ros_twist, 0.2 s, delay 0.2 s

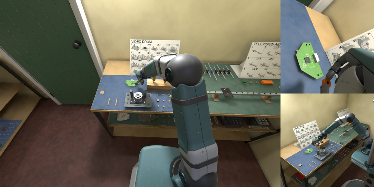R 614 291 77, 11 -10 -99, 80 61 3, 5, tips 18 32 106, 18 61 107, 6 44 66. Base. Head 10 53. Camera 13 186 729, 59 11 -80, 18 -98 0

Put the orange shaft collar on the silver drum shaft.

twist: {linear: {x: -0.201, y: -0.023, z: 0.032}, angular: {x: 0.01, y: -0.01, z: 0.14}}
gripper: {position: 0.000}
thumb: {thumb_x: 0.000, thumb_y: 0.005, thumb_z: -0.004}
index: {index_x: 0.004, index_y: -0.001, index_z: -0.005}
middle: {middle_x: 0.000, middle_y: -0.001, middle_z: -0.005}
cmd_vel: {linear: {x: 0.000, y: 0.000}, angular: {z: 0.00}}
head: {pan: 0.00, tilt: 0.00}
